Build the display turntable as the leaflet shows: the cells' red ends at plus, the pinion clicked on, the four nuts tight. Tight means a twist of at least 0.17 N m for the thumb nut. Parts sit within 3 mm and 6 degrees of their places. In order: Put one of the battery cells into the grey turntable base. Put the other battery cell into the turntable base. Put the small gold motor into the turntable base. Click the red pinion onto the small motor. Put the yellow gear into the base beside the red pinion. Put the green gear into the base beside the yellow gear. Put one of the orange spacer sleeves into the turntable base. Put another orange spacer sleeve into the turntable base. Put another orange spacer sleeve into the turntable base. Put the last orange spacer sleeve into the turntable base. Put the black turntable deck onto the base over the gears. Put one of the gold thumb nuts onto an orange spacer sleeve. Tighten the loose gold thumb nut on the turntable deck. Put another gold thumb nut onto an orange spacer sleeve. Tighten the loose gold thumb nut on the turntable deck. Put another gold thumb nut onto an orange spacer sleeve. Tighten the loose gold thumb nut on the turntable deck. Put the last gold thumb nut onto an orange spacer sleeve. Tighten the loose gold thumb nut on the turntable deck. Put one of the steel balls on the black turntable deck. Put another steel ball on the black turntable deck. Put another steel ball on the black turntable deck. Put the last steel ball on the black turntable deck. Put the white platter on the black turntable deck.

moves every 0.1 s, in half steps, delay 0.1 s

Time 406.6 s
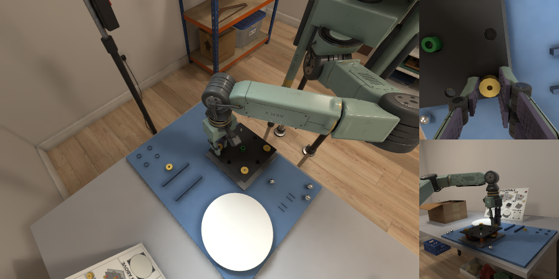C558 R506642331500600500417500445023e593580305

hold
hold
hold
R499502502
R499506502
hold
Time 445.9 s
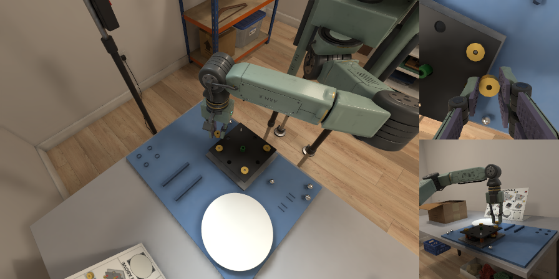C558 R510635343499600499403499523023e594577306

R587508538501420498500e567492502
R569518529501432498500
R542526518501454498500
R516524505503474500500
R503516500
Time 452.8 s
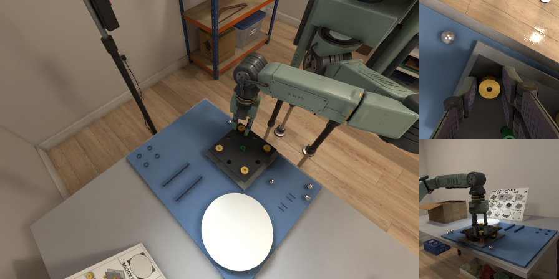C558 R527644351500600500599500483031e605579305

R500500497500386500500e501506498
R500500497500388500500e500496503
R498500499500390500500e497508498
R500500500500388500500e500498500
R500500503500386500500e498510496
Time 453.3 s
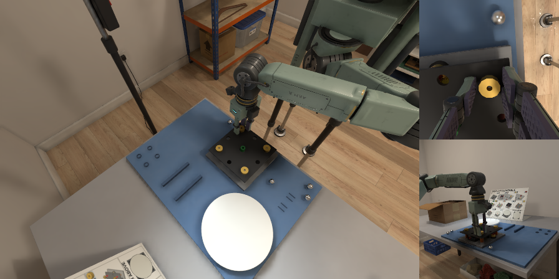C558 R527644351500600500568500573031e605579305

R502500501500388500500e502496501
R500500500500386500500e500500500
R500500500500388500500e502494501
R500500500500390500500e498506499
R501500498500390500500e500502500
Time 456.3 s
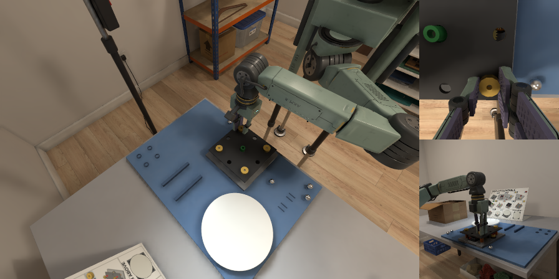C558 R527644351500600500447500585023e601596301

R498500503500618500500e496506499
R499500504502616501500e502496501
R499500504502618501500e502498501
R499502504500616500500
R500502503500616500500e500500500
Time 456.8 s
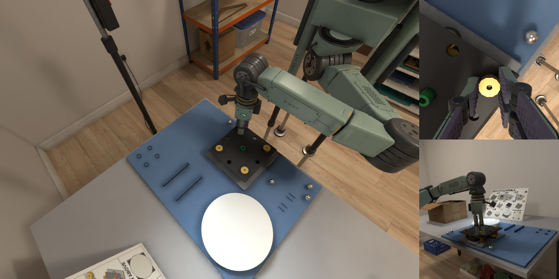C558 R527644351500600499544501590023e601596301

R500500503501616498500e501500498
R500502503501618498500e498506499
R499502502501616498500e497500500
R499500502500614500500
R500500503502614501500e503492502
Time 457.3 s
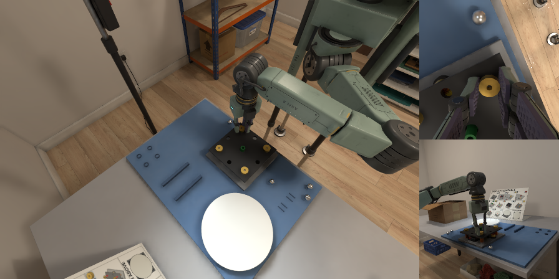C558 R527644351500600499600500509023e601596301

R500500500500616500500e502496501
R500500500500618500500e500502500
R500500500500614500500e503500500
R500500500500616500500
R500500500500616500500e499498502
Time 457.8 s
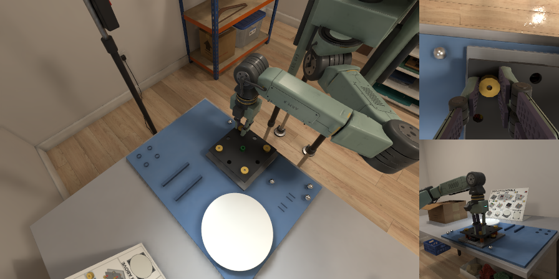C558 R527644351500600500560500420023e601597301

R500498500500616500500e502494501
R499498502500614500500
R499500502500608500500
R499498502500568500500
R499498502500530500500
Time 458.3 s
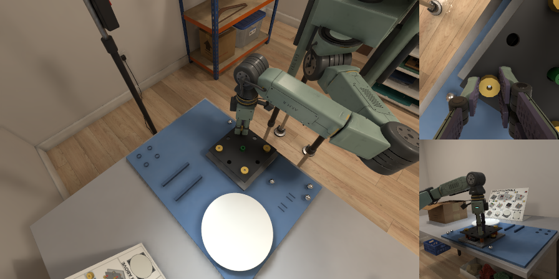C558 R527644351500600500468500405023e600600301

hold
hold
R499500502500476500514
R499500502500450500508
R500500500500422500500
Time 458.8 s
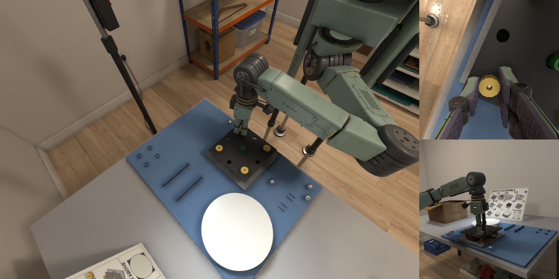C558 R527644351500600500472500404027e600599301

R500500500500400500500
R502500501500388500500
R500500503500388500500
R500498500500388500500e515452510
R498498499500388500500
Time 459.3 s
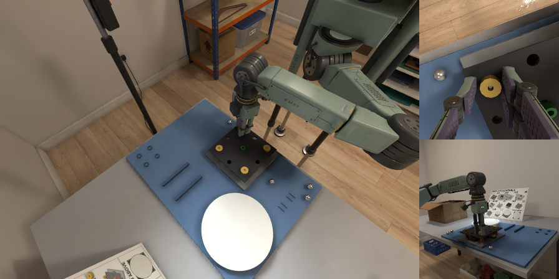C558 R527644351500600500557500418031e603589303

R500498497502388501500
R500500500502388501500
R502500501500386500500
R500500500500390500500e503484505
R498500499500386500500e502496501
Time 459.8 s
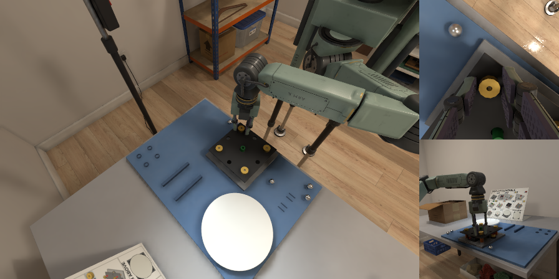C558 R527644351500600500600500503031e605579306

R500500500500390500500e498512496
R501500498500390500500
R501500498500386500500e501504498
R501498498500388500500e502496501
R499500502500390500500e498510496
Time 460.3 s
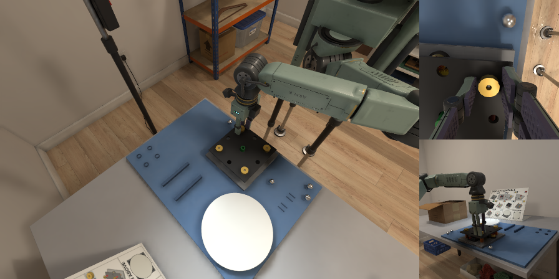C558 R527644351500600500552500585031e605579305

R500500500500388500500e499500502
R498500499500386500500e497510498
R498500499500386500500e499496502
R499502502500390500500e500498500
R502502501500388500500e500494503
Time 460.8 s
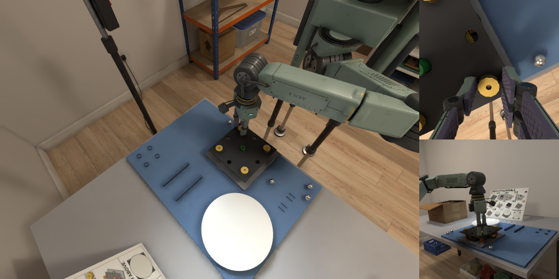C558 R527644351500600500458500591031e605579305

R503502500500388500500e501504498
R503500500500388500500e499500502
R500498500500388500500e498506499
R500498500500390500500e500502500
R500500500500388500500
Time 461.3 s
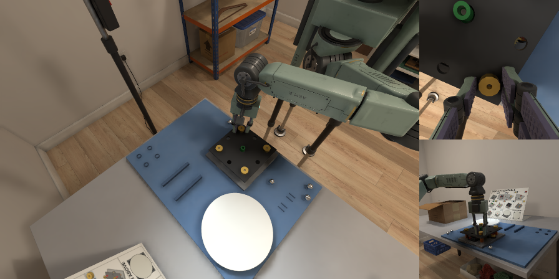C558 R527644351500600500401500514031e605580305

R500500500500388500500e507462513
R500500500500396500500e502488504
R500500500500432500500e498510496
hold
R500500500500496500500
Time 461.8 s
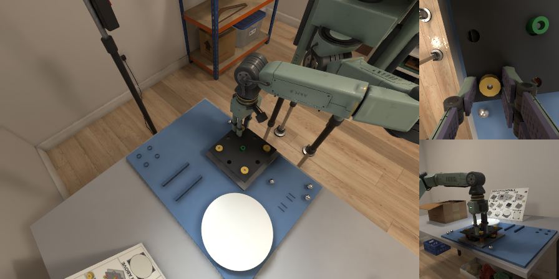C558 R527644351500600500420500439031e606577306

hold
R500500500500502500484
R500502500500506500500
R500502500500518500500
R500500500500552500500
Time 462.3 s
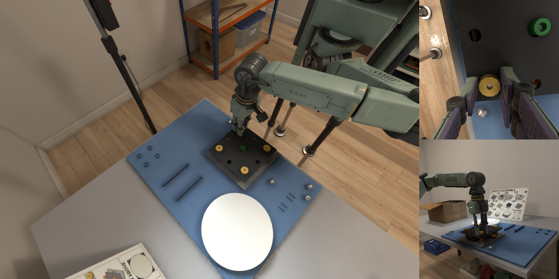C558 R527644351500600500417500444023e606578306

R500500500500590500500
R500500500500610500500e490550484
R500500500500616500500
R500500500500616500500
R500498500500614500500
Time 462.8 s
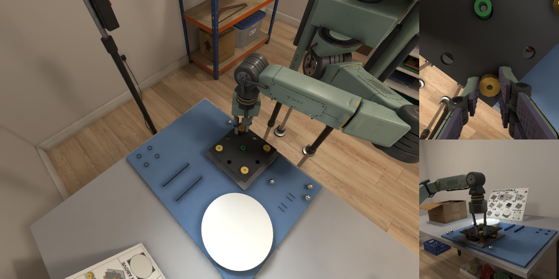C558 R527644351500600500405500531023e604589303

R500498500500614500500e486544492
R499498502500616500500
R499498502500616500500e494522495
R500498503500614500500e498504499
R500498503500616500500e497502500
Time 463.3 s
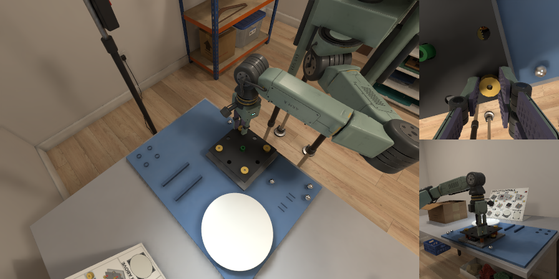C558 R527644351500600500476500597023e602596301

R499498502500616500500e502492501
R499498502500616500500
R499498502500616500500e499494502
R500498503500616500500e499496502
R500498503500616500500
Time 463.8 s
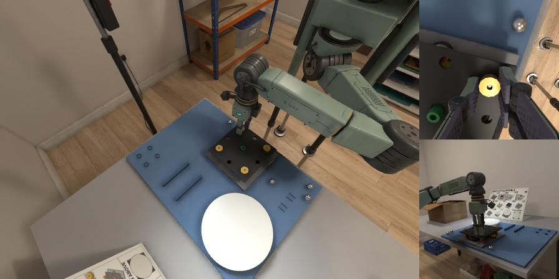C558 R527644351500600500570500571023e602596301

R500498503500614500500e500498500
R502498501501616498500e500496500
R502498501500616500500e503488502
R502498501500616500500e502496501
R502498501498616499500
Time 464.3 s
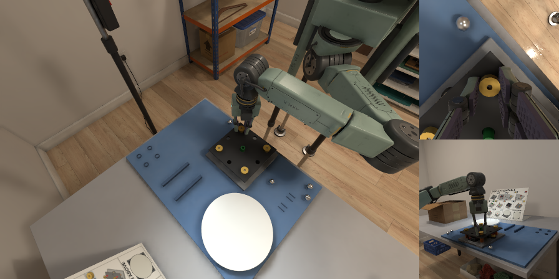C558 R527644351499600500597501478023e602596301

R502498501498614499500e497496500
R502498501500614500500e499496502
R502498501500614500500e500502500
R500498500500616500500e499498502
R500498500498618499500
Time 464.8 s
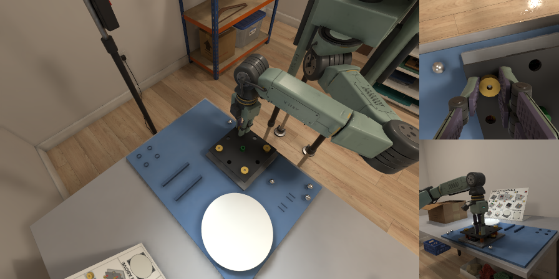C558 R527644351499600500533500406023e602597301

R500498500498618499500
R500498500500608500500
R500498500500570500500
hold
R500498500500506500500
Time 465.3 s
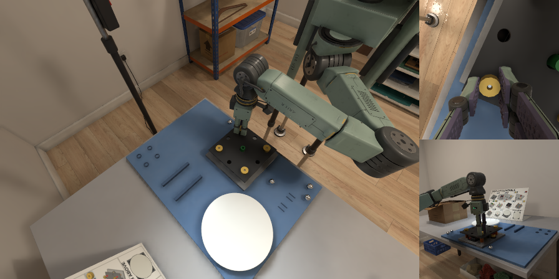C558 R527644351500600500462500408023e600602300

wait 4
R500496500
hold
hold
R500496500500478500514
R500496500500452500508
R500496500500422500500e509464505
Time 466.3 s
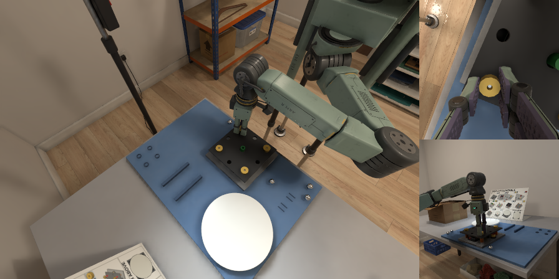C558 R527644351500600500471500404026e600601300

R500500500500400500500
R500502500500390500500
R502502501500388500500
R500500500500388500500
R500498500500390500500
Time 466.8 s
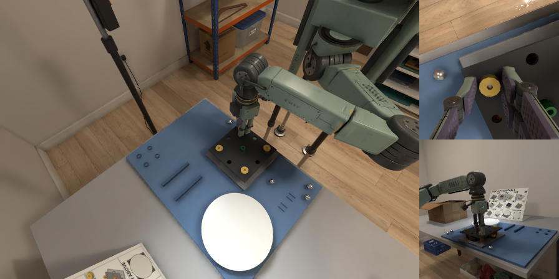C558 R527644351500600500556499417031e603590302

R500498500502388501500
R502498501502388501500
R500500500500388500500
R500500500500390500500e508470509
R498500499500390500500e505486504
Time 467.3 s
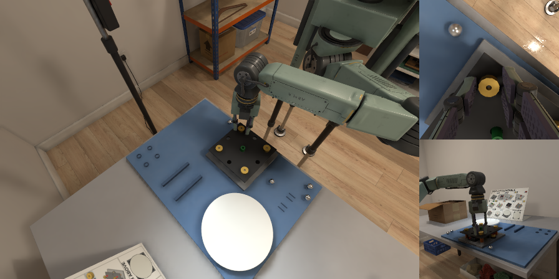C558 R527644351500600500600500502031e605580305

R500500500500388500500e501502498
R500500500500390500500e500502500
R500498500500388500500e502506497
R500498500500386500500e500500500
R500500500500386500500e500492503
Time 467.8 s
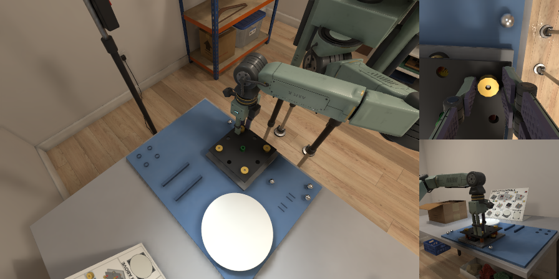C558 R527643351500600500554500584031e605580305

R500500500500388500500e499498502
R500500500500388500500e502498501
R498500499500388500500e498506499
R498500499500386500500e500498500
R499500502500388500500e497506498
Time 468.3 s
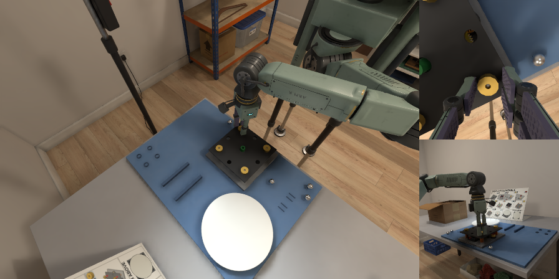C558 R527643351500600500459500591031e605579305

R502500501500388500500e500500500
R500502500500388500500e498506499
R501500498500388500500e502490504
R500500500500388500500e500502500
R501500498500390500500e499494504
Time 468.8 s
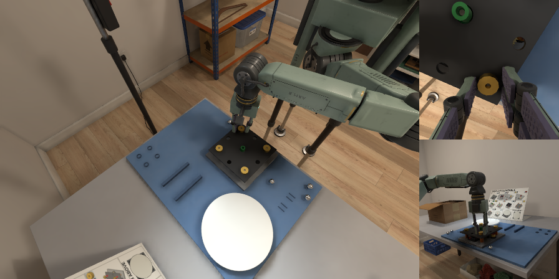C558 R527644351500600500401500515031e605579305

R500500500500388500500
R501500498500394500500
R502500501500430500500e504472511
R500500500
hold
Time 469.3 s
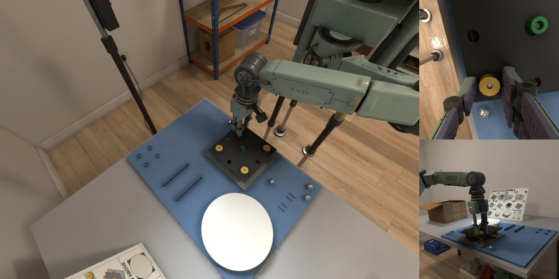C558 R527644351500600500420500440031e606573308

R500500500500500500500
R500500500
hold
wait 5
R500502500500506500484
R500502500500518500500
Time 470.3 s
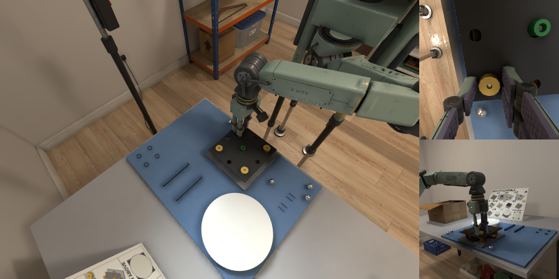C558 R527644351500600500419500441030e606574308

R500502500500554500500
R500500500500590500500
R500498500500608500500
R500498500500614500500e491552483
R499498502500614500491
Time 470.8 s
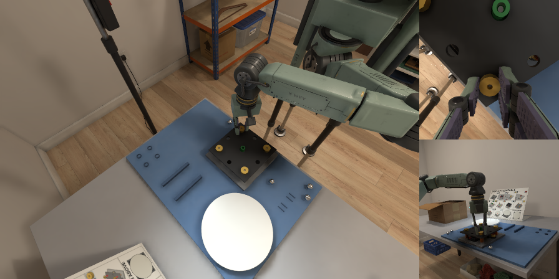C558 R527644351500600500401500511023e605583304

R497498500500614500500
R497498500500616500500
R499498502500616500500e486550489
R499498502502614501500
R499498502502614501500e491534495
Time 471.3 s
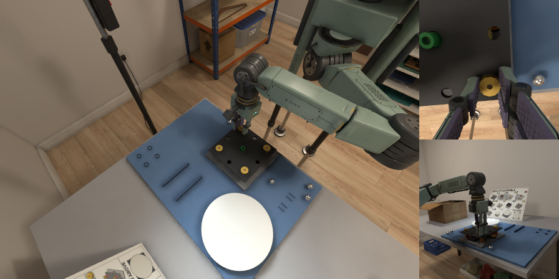C558 R527644351500600500457500590023e602595301

R498498503500616500500e498502499
R498498503500614500500
R498498503500614500500e500496500
R499498502501616498500e501498498
R500498503501616498500e501500498
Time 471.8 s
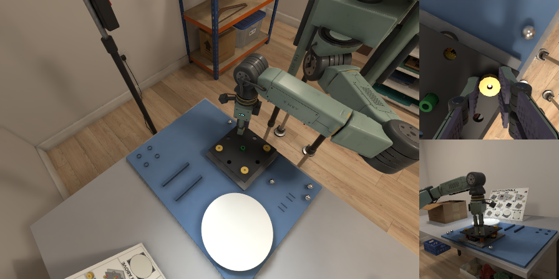C558 R527644351500600499553501585023e601596301

R500498503501616498500e500496500
R500498503503616500500
R500498503503614500500e502496501
R500498503500616500500e502492501
R500498503500616500500
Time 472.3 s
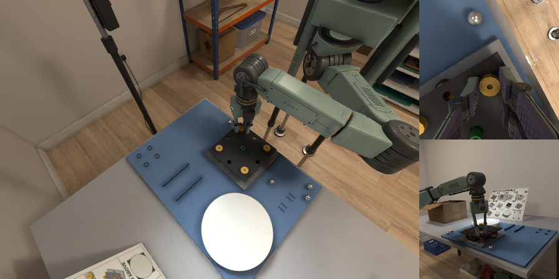C558 R527644351500600500600500499023e602596301

R500498503500616500500e500498500
R502498501501614498500
R502498501500616500500e503490502
R502498501500614500500e504492501
R502498501500614500500
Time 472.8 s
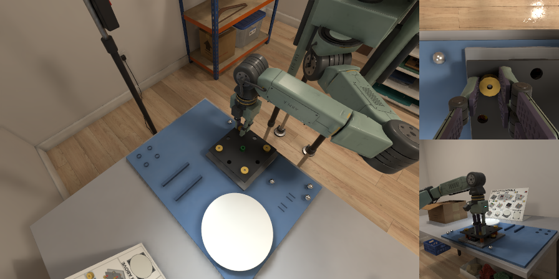C558 R527644351500600500551500414023e602596301

R502498501500612500500e494506501
R500498500500612500500e499496502
R500498500500608500500
R500498500500570500500
hold
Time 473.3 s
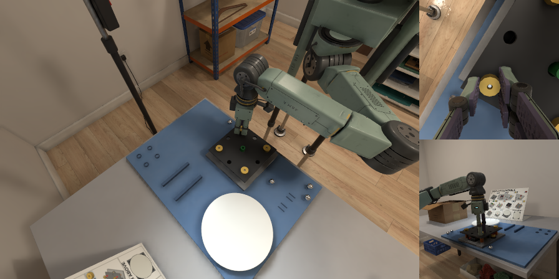C558 R527644351500600500466500406023e601599301

hold
R500498500500500500500
R500498500500496500515
R500498500500478500508
R500498500500454500500
R498500499500424500500
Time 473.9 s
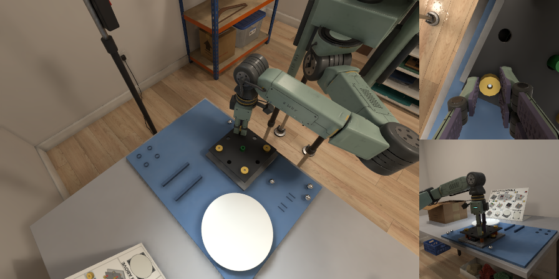C558 R527644351500600500473500404030e601597301

R498500499500402500500
R500500500500390500500
R500500500500390500500
R500500500500388500500e511452511
R500498500500388500500
